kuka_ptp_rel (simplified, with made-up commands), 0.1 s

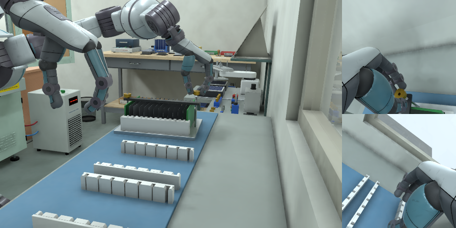R joints 148 78 -85 115 -101 87 -134, 671 -431 223, -1 -1 -100, 99 -17 0, 52, tips 21 22 153, 34 94 154, 9 94 154. L joints 147 27 -101 88 72 -85 84, 886 65 153, -1 0 -100, -92 -39 1, 17, tips 21 -38 153, 34 -75 155, 8 -75 154. Torso joints 280. Base. Camera 885 -949 351, -8 96 -27, 100 9 2

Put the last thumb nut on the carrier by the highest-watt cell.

R: GRIP(52.1)
L: PTP_REL {A1 -0.18, A2 0.01, A3 -0.05, A4 -0.12, A5 -0.15, A6 0.16, A7 -0.06}
L: GRIP(2.1)
